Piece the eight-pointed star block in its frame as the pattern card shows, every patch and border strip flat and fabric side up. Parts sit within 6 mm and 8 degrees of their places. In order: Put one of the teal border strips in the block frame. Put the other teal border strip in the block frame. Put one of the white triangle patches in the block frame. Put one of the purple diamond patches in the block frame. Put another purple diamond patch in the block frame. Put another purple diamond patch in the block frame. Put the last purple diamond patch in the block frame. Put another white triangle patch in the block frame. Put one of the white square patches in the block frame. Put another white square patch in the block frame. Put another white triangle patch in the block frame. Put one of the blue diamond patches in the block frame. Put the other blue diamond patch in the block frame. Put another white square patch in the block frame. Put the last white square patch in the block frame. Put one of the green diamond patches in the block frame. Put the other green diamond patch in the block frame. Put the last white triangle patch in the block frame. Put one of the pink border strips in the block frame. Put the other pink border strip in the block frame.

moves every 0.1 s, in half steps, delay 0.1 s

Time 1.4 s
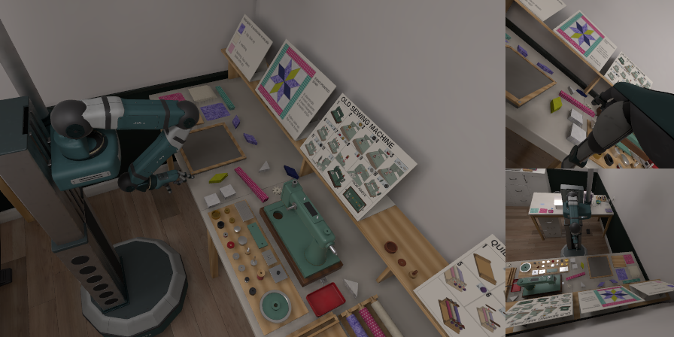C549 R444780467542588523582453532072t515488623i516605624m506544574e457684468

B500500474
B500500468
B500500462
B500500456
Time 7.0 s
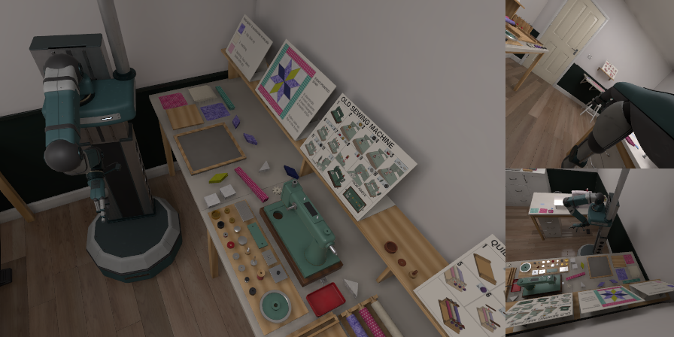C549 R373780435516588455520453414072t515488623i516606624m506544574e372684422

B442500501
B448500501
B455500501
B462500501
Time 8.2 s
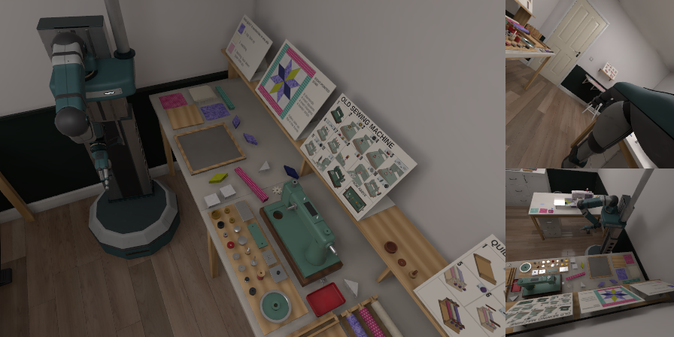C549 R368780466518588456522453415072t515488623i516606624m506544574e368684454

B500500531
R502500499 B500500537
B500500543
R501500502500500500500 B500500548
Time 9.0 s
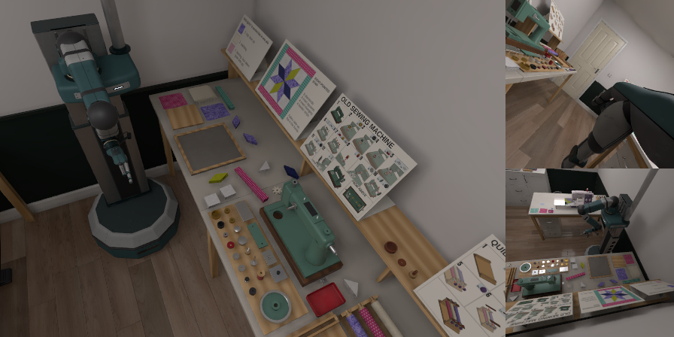C549 R389780477529588462545453424072t515488623i516606624m506544574e392684465

B500500572
B500500576
B500500580
B500500582
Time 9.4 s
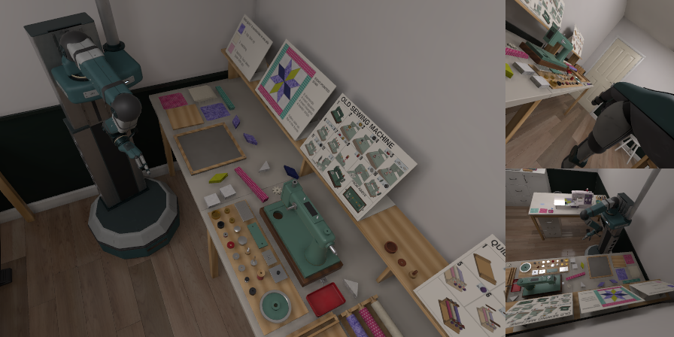C549 R403780490536588470560453435072t515488623i516606624m506544574e409684478

B500500584
R501500502 B500500586
B500500588
B500500589
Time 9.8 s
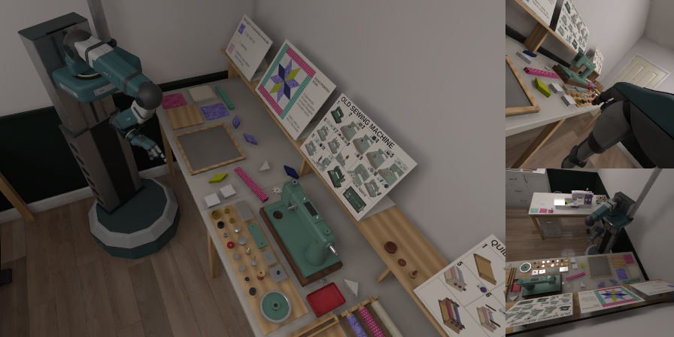C549 R415780508543588480574453452072t515488623i516606624m506544574e424684498

R500498500500500500500 B500500589
B500500589
R500500500 B500500589
B500500588
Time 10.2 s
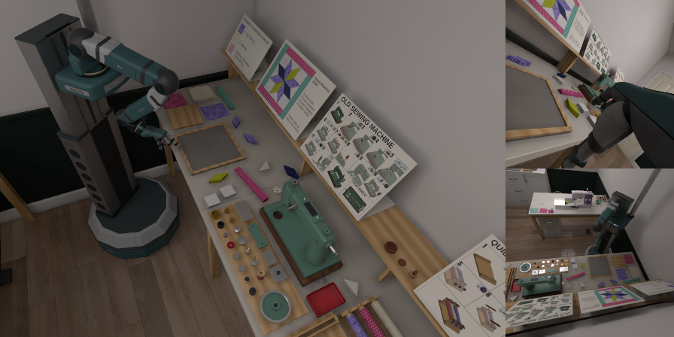C549 R423780529547588491584453473072t515488623i516606624m506544574e434683521

B500500587
B500500585
B500500582
B500500579
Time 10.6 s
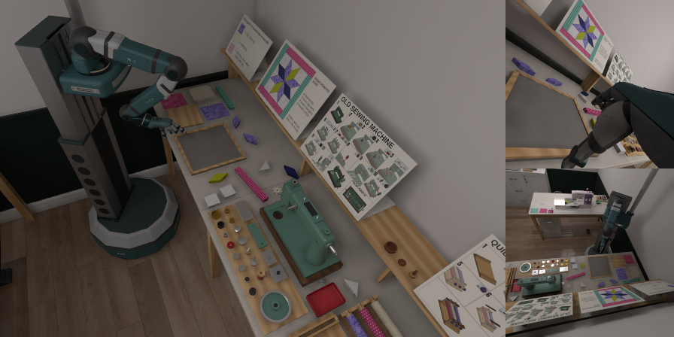C549 R425780550547588503588453494072t515488623i516606624m506544574e437684545

B500500576
B500500572
B500500568
B500500564
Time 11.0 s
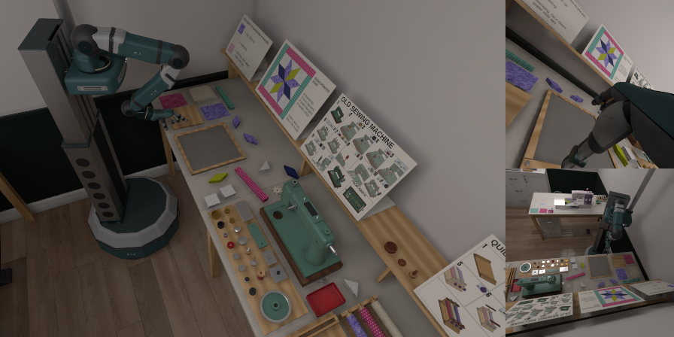C549 R422780568546588513587453513072t515488623i516606624m506544574e435684566

B500500559
B500500554
B500500549
B500500543
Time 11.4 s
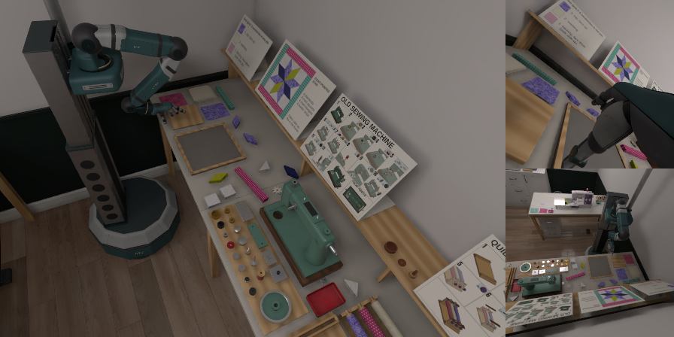C549 R418780581543588520584453527072t515488623i516606624m506544574e431684581

R502500499 B500500536
B500500530
B500500524
B500500518
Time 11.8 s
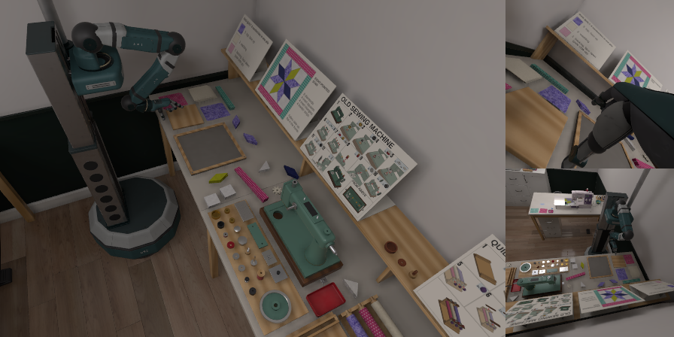C549 R415780588541588524581453534072t515488623i516606624m506544574e428683589

R499500498 B500500512
hold
hold
R502500499500500500500
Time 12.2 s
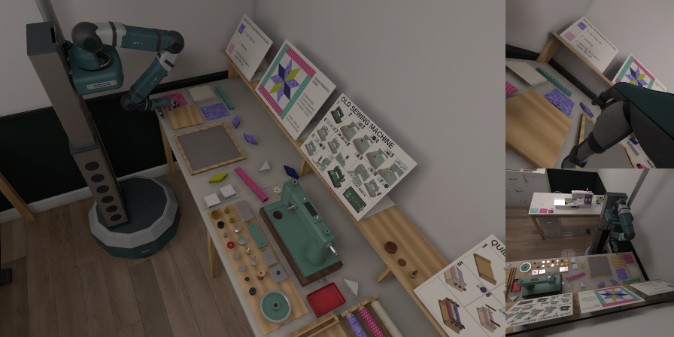C549 R414780589541588525581453536072t515488623i516606624m506544574e427684591

hold
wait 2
R513498510t500510501i500490501
R531494521499498503500t500512501i500489501
R551490536499498507500t500514501i500486501
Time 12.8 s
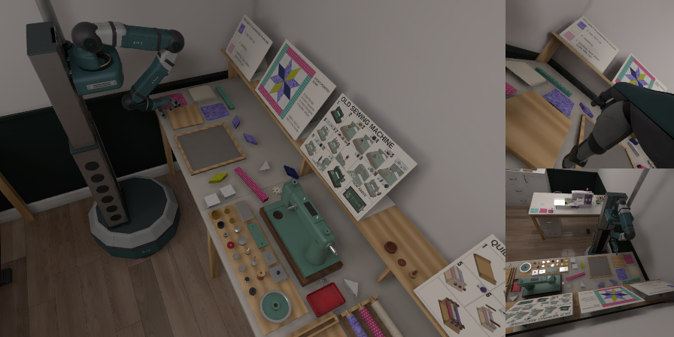C549 R417779591540588525581453536058t515496624i516596625m506544574e427680592

R565488548497496508500t500512500i500487500
R570486554497496508500t500513500i500487500
R571486556496496511500t500512500i500489500
R572482560496496511500t500505500i500496500
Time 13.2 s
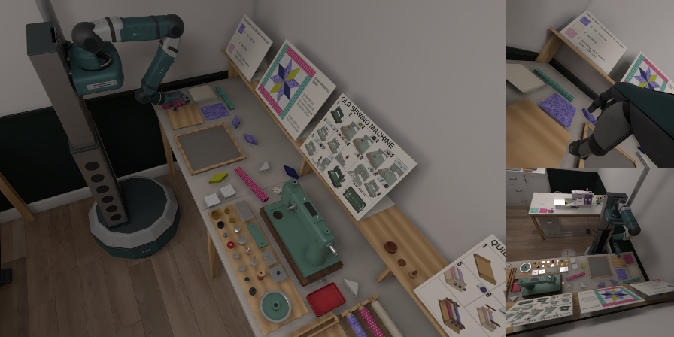C549 R431777602534591524582459539035t515511624i516581625m506544574e427662595

R572478564498496510500t501513499i501487499m500500498
R568474566499496512500t500502500i500498500m500500501
R566472565497496512500t500501500i500497500m500500501
R564468566497496512500i499504500m500500501
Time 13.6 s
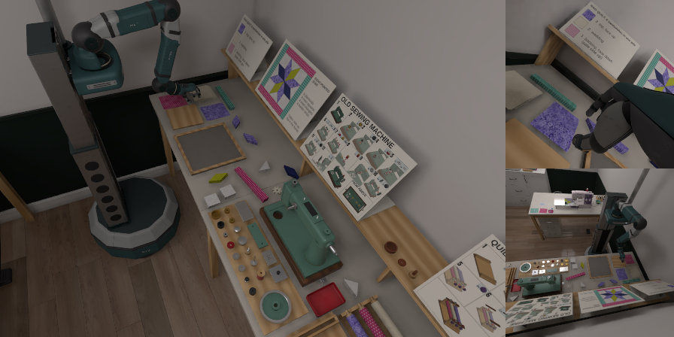C549 R445772615526594523584467542026t515517624i516575625m506543574e424646597

R560464567498496514500
R557462571496498515500
R558464573496498515500
R556466573496498515500
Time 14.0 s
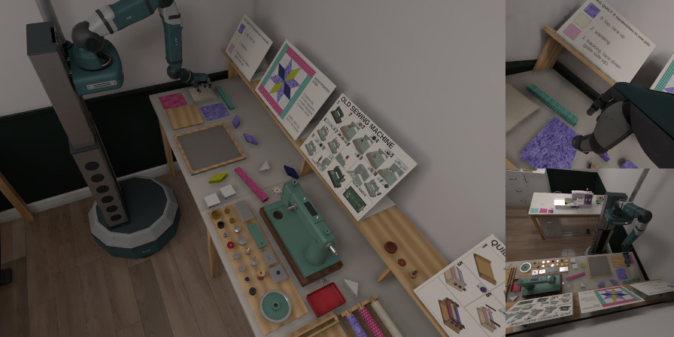C549 R457765630516597521586477545028t515517624i515577625m506543574e419634598

R556466572496498515500
R556464572496500515500
R556464572497500512500
R556462572497500512500
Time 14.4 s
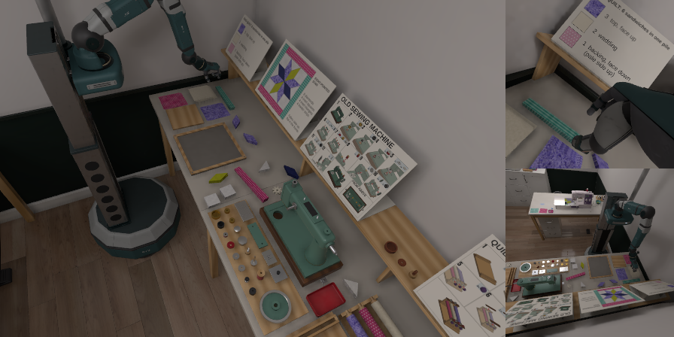C549 R469758645505598518588487546028t515517624i515577625m506543574e416629599

R554462568495500513500
R551462567495500513500
R545466563497502512500
R534474548498502510500
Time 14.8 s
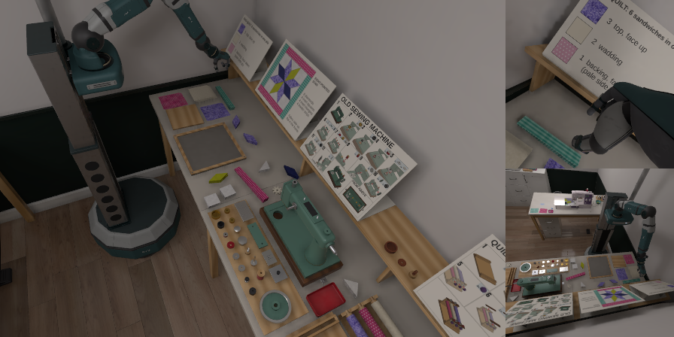C549 R479751659496599514589497546028t515517624i515577625m506543574e415631602

R523484532498500505500
R514492516499500503500
hold
R500500500
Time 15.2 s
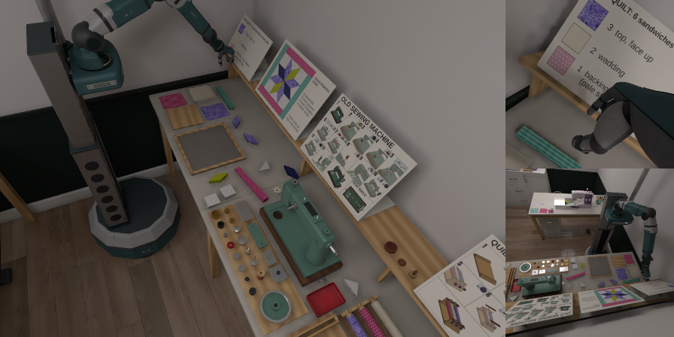C549 R482749663493599513589500545028t515517624i515577625m506543574e415633603

hold
hold
hold
R500502500
R500510500e500510500
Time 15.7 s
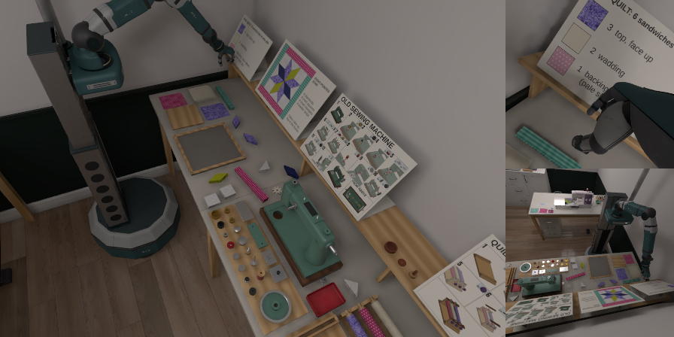C549 R482749663493599513589500545028t515517624i515577625m506543574e415632603

R500522500e500522500
R500536500e500534500
R500544500e501542502
R500548500e503546501
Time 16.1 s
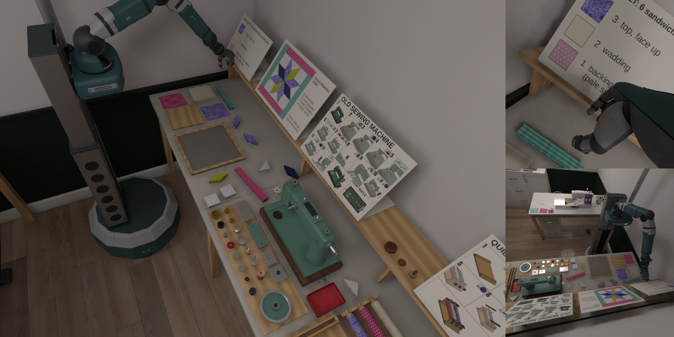C549 R482756663493599513589500545028t515517624i515577625m506543574e415639603

R500544500e500542500
R500540500e500542500
R500540500e499540498
R500542500e500542500
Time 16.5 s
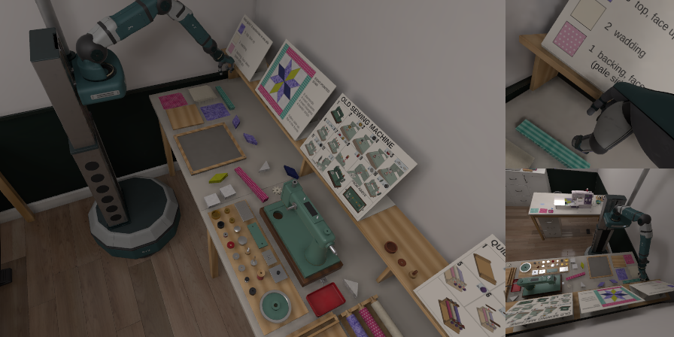C549 R482765663493599513589500545028t515517624i515577625m506543574e415648603

R500540500e500540500
R502540499e500540500
R499538498e500540500
R499542498e500542500
